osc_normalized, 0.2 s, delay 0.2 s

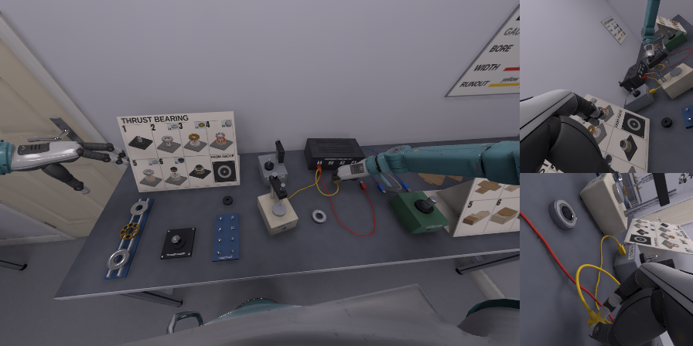R 508 -392 54, 42 -2 -91, 13 99 4, 2, tips 15 34 124, 16 58 125, 6 45 62. L 460 330 271, 16 -30 -94, -44 83 -34, 96, tips 15 12 123, 21 -106 124, 4 -106 125. Base. Camera 118 -12 602, 65 -10 -75, -16 -99 0

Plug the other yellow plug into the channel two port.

[0.051, -0.004, -0.013, 0.000, 0.000, 0.000, 1.00, 0.000, 0.000, 0.000, 0.000, 0.000, 0.000, 0.000, 0.000, 0.000, 0.000, 0.000, 0.000, 0.000, 0.000, 0.000, -1.00, 0.000, 0.000, 0.000, 0.000, 0.000, 0.000, 0.000, 0.000, 0.000, 0.000, 0.000, 0.000]
